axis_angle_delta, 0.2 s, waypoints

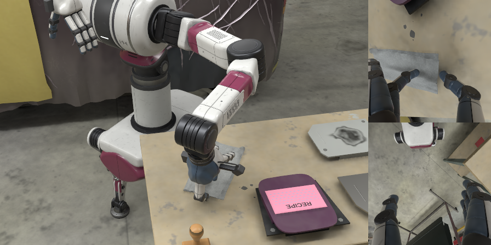R 453 78 273, 0 0 -100, 0 100 0, 126, tips 0 -75 145, 23 74 147, 0 74 147, -23 74 147. L 516 595 28, -34 -6 -94, 93 16 -34, 40, tips 0 29 145, 23 -99 132, 0 -28 147, -23 -103 129. Camera 1199 1019 800, -66 -48 -58, -58 82 -2

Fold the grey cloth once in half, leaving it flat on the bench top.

left position: 0.1 0.1 0.0; gripper: 4.1; thumb: 0.0 0.1 0.0; index: 0.0 -0.3 -0.2; middle: 0.0 0.0 0.0; ring: 0.0 0.0 0.0
